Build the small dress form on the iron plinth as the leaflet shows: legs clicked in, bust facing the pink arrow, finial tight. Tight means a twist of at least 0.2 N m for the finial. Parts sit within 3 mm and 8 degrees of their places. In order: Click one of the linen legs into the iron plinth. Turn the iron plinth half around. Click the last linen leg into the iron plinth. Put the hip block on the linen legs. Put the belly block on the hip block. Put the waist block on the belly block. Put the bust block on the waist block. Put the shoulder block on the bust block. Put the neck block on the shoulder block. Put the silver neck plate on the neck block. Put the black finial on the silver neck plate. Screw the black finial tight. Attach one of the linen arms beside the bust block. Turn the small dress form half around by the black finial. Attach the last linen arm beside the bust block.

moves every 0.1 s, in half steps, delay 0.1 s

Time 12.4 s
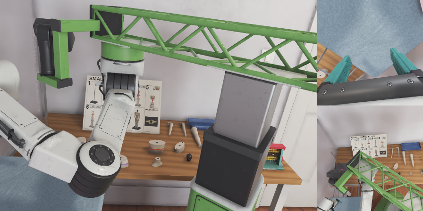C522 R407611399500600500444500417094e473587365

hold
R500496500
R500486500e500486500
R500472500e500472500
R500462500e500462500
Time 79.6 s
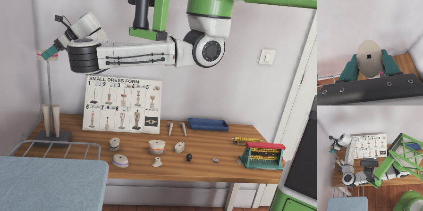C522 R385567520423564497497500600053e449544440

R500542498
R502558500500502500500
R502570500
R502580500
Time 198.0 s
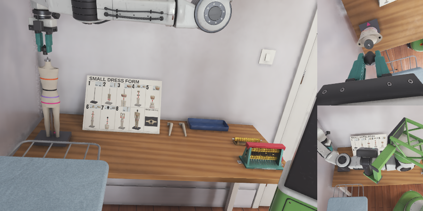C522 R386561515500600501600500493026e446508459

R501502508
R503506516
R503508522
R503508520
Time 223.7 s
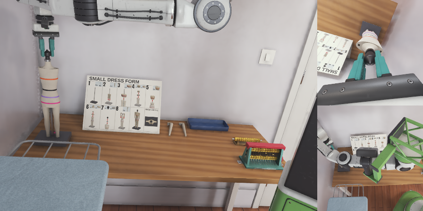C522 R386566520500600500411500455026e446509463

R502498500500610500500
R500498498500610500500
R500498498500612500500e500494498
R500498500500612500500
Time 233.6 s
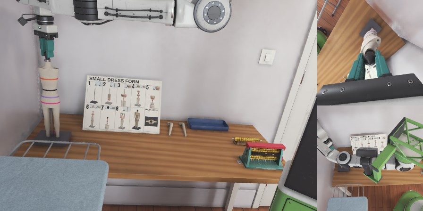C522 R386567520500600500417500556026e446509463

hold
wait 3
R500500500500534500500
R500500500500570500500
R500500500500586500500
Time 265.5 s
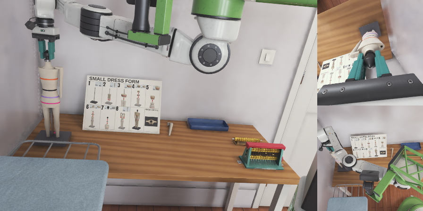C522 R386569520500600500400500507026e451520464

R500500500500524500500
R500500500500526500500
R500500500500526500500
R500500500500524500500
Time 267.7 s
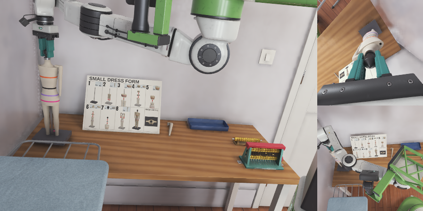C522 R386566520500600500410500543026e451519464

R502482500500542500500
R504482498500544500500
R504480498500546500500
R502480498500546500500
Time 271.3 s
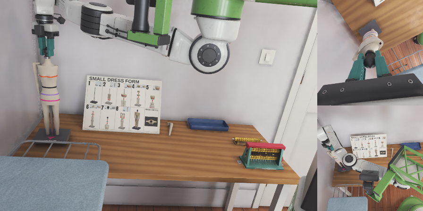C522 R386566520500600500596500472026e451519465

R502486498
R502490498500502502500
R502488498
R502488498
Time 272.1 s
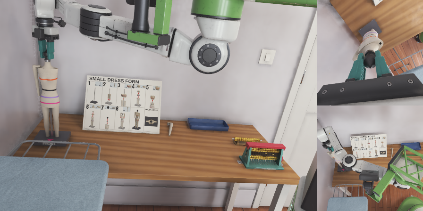C522 R386569520500600500595500469026e451520464

R502488498
R502490498
R504492500
hold
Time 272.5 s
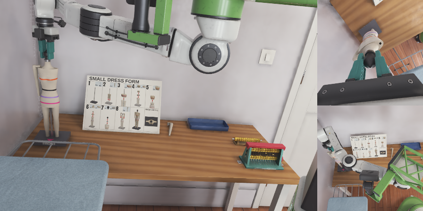C522 R386569520500600500595500469026e451520464

hold
R502482500
hold
hold
hold
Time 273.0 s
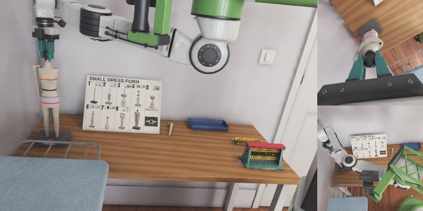C522 R386569520500600500595500469026e451520464

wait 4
R502482500500500500520
R502498498
hold
hold
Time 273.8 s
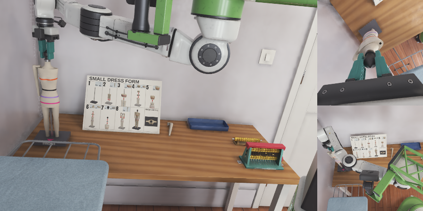C522 R386569520499600500595500469028e451520464

hold
hold
hold
R502500500
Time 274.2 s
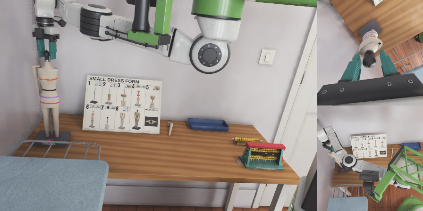C522 R386568520499600500595500469046e451520464

R502498500
R502486500
R500468500
R508454501498496500500
R520452503494490502490
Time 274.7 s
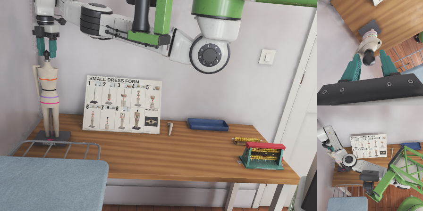C522 R386565520500600500595500469046e451518464

R538456504490482503500
R557464506484472503500
R579476513480468503500e505462488
R597486518480468501500e509448491
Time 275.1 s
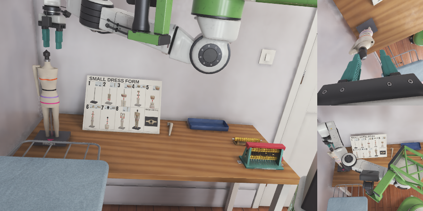C522 R394556521498600492598500482046e452513462

R608492521484474499500e512448493
R614498525488482499500
R618504528492490499500
R618506530494496498500
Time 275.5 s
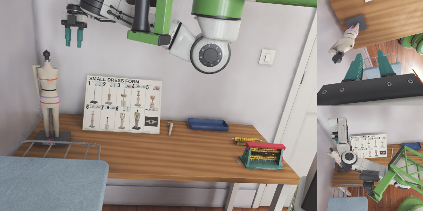C522 R416555525499598480600501501036e454503460

R618506530
R620506532498500498500
R618506532496498498500
R618506532
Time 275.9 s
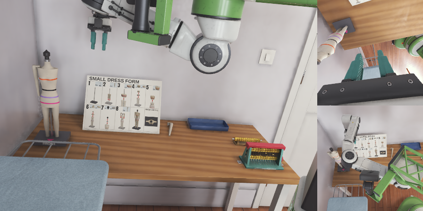C522 R441556532500597476600501503036e455500461

R620506532498500498500
R620504532496500498500e515500543
R618506532e515506551
R616506531496498498500
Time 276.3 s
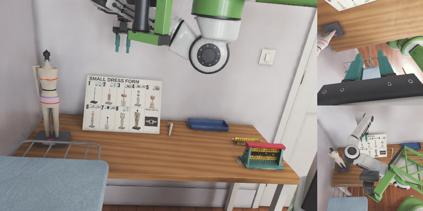C522 R467558538500596473600501503036e458498469

R616506531496498498500
R618506530
R618506530496500498500
R618506530
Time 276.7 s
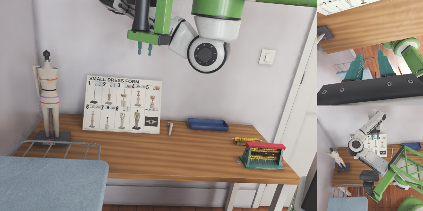C522 R492559545501596471600501504036e464497481

R610514531496500498500
R598526528
R582546525498500500500
R562568522498502500500
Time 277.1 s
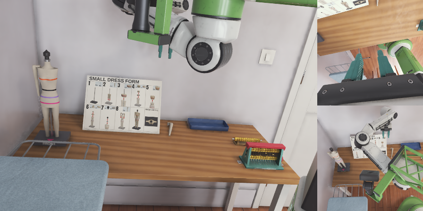C522 R513562551501595468600500504036e473499496

R541590521498506498500
R525606518498506498500
R517614517498506500500
R513618517500508500500
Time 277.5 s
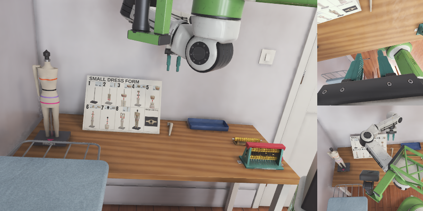C522 R525581556500594466600500501036e478509506

R513618517500508500500
R513618517500506500500
R515618517500506500500
R513618517500508500500
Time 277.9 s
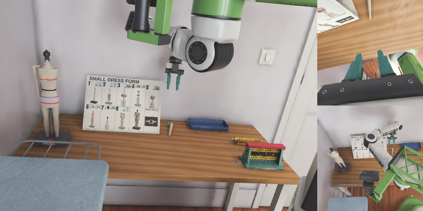C522 R528607560498593464600500496036e483525513

R513618519500508500500
R513618517500508500500
R513608515500506500500
R511594513500506500500
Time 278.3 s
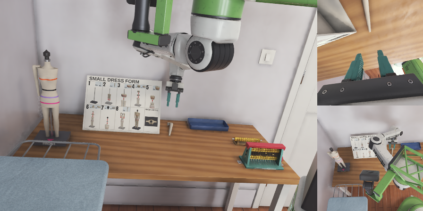C522 R531632564497593463600500490036e492542519

R507572512
R505548508500502502500
R502524506
R502510502
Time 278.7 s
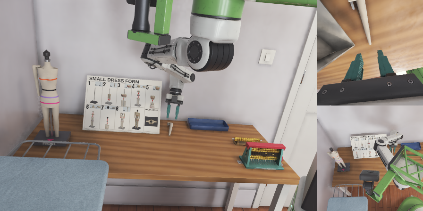C522 R533649566495593463599500487036e500553521

hold
hold
hold
hold
R500508500
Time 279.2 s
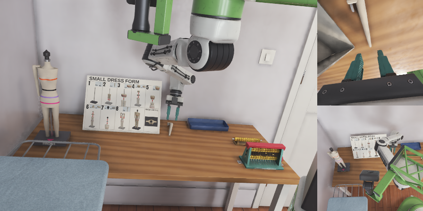C522 R533650566495593463599501487036e501554521

R500522500
R500542500
R498556500
R498560500
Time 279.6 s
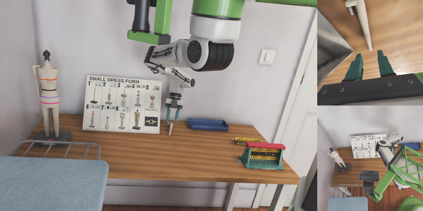C522 R533657566495593463599500487036e503557521

R500558500
R500548500
R500534500
R500518502
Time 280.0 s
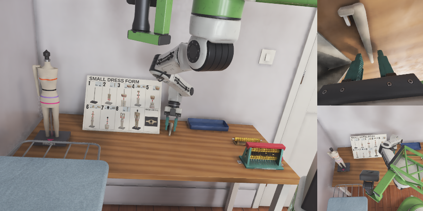C522 R533668566495593463599501487036e510565521

R502510500
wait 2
R498502500
R498502500500500500464
hold
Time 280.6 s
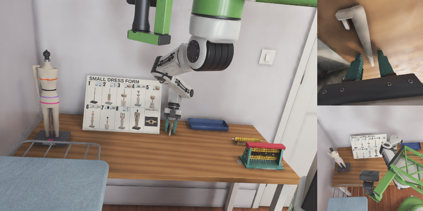C522 R533670566495593463599500487036e512567521

R500502500
hold
hold
hold
hold
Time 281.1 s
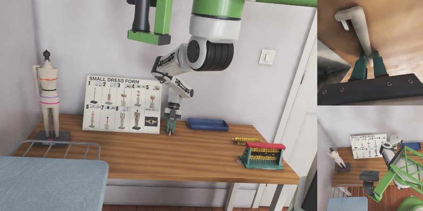C522 R533670566495593463599500487019e512567521

hold
hold
hold
Re496510494
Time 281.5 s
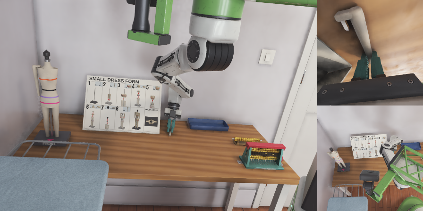C522 R533670566495593463599500487011e512567521

Re493522486
Re493530482
Re497532482
Re499532482
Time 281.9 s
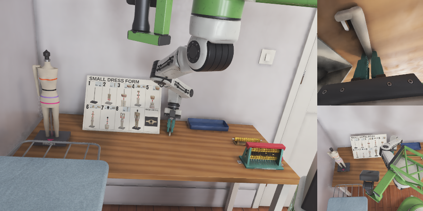C522 R533670566495593463599500487011e511571519

R500492500
R500482498
R500460500
R500440500
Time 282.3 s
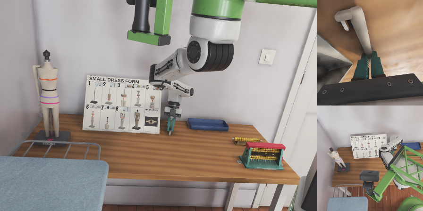C522 R533667566495593463599501487011e509574516

R496420500502500498500e449470491
R490408501506500498500e437462486
R480396501510500497500
R472390500514500499500
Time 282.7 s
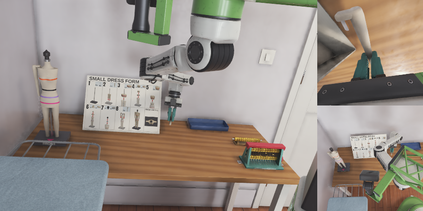C522 R531649567495594466599500487011e498567515

R466386500518500497500
R462384500520500497500
R460382501520500497500
R460382501520500497500e439448458
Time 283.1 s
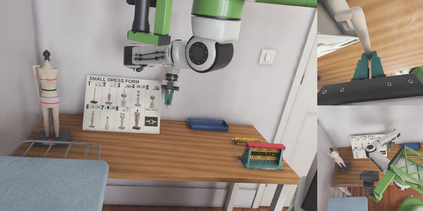C522 R524625567497598480599500487011e481554508

R460384501522500497500
R458386501522500497500
R451392493520500497500
R443402486516500497500
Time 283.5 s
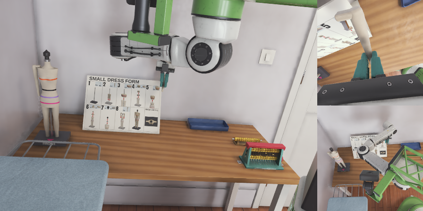C522 R515600567499600497599500487011e469543498

R430418470512500499500
R417434459510500499500
R409446450508498497500
R402452444506498498500e458488407
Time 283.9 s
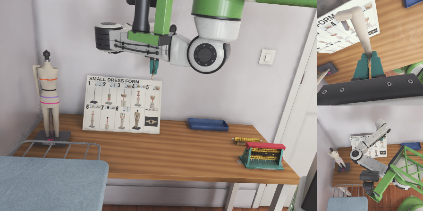C522 R499583560501600506599500487011e458534484

R400456440504498500500e464488406
R400456438504498500500e470486406
R400456440504500500500e476490409
R400456440506500500500
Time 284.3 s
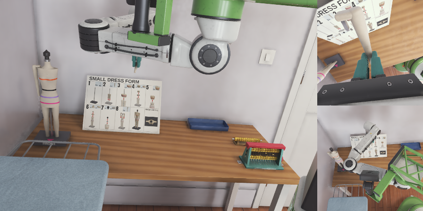C522 R477573547501599510599500488011e450531463

R400458442506498500500
R400456442506498500500
R404470448510496499500
R411488454518496499500
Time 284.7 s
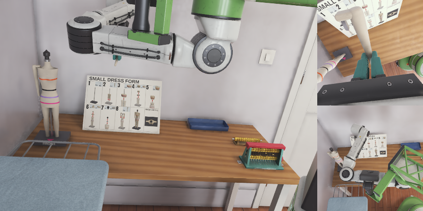C522 R456565534502599515599500489011e447529445

R418512465528494498500
R422532475536490498500
R429552485544488499500
R431560488550488501500
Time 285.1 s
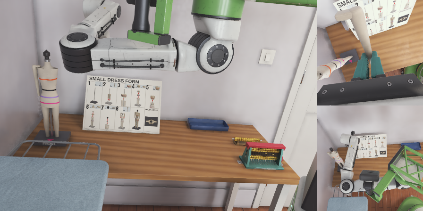C522 R438569528502593537600500495011e448538427

R431564490552486501500
R431564488552486501500e561634446
R431564488552486503500e570632461
R431562486550486505500e575620475
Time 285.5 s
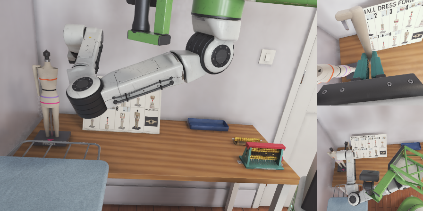C522 R423582525497573569600500504011e458565413

R439556488546488505500
R447548489540490503500
R459534491530492504500
R471522492520494503500
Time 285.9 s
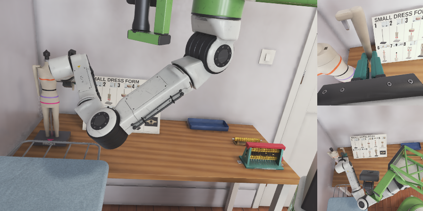C522 R411594523489547588599500513011e472586409

R486512497510496501500
hold
hold
hold
hold
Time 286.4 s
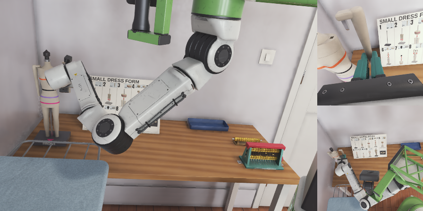C522 R408596522486541590599500515011e476591410

hold
R502498500
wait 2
R494500500
R486500499500500498500
R474500498502502496500
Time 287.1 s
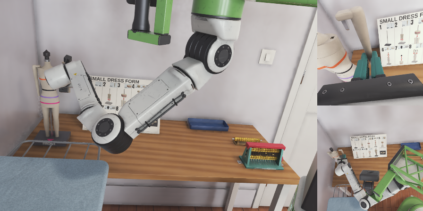C522 R407596522486541590599500515011e476591410

R468500498502502496500
R472502498500500496500
R480500497
R490500499
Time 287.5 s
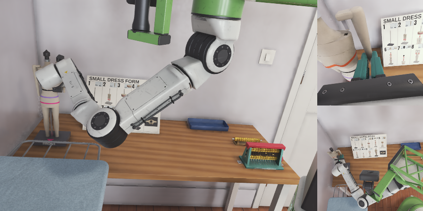C522 R401596521488541590599497514011e472587412

hold
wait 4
R500500498
hold
hold
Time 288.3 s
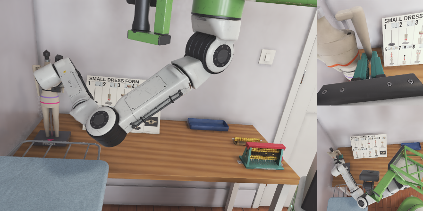C522 R400596521488541590599497514011e471586412

R500500500
hold
R500502502
R498506502
R498508502
R498508502
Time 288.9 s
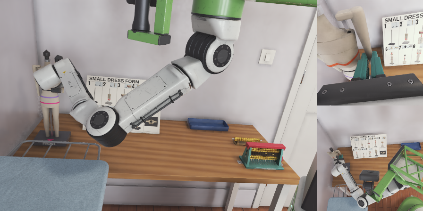C522 R400597521488541590599497514011e471587412

R500508500
R500510500
R498510500500500502500
R498510500500500504500
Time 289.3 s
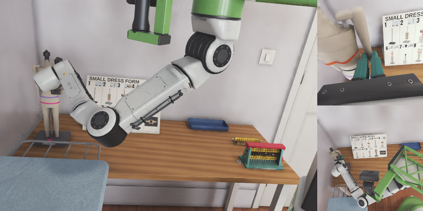C522 R400599521488541590599497514011e472587413

R498510498500500504500
R498510498
R500510500
R500508500
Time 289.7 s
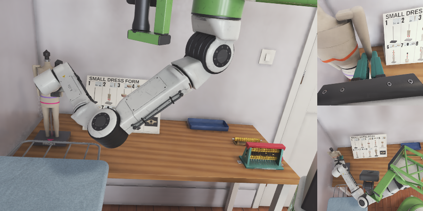C522 R399601521487541591599499514011e472588413

R500504500
hold
R500500500500500500500
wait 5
R500500500500500500514
R500500500498500500508
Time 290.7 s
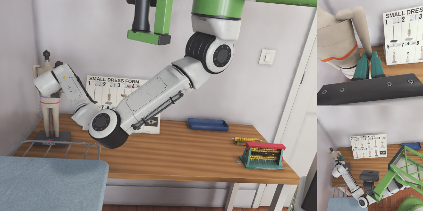C522 R399602521487540591599500514011e473589413

hold
hold
R500498498
R501498492
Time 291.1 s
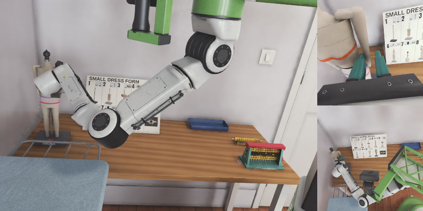C522 R399603521487541590599500514024e472588413

R505498486
R508500473
R514500461
R519496451
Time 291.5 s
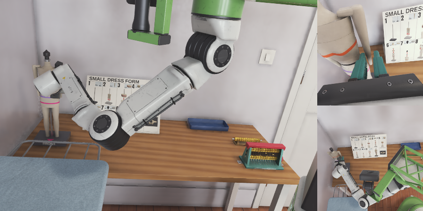C522 R400602519487541590599500514019e474589411

R529494448502500498540
R541488449500500498540
R551482455500500500540
R564476460500502500540
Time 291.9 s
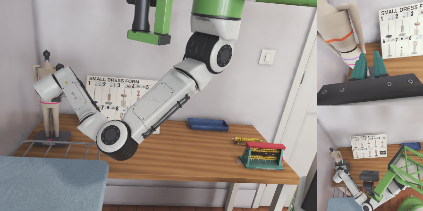C522 R406601507487541590599499515019e482593403

R572474465500502500540
R568474472500500500540
R559478476500500500540
R543484483500502500540
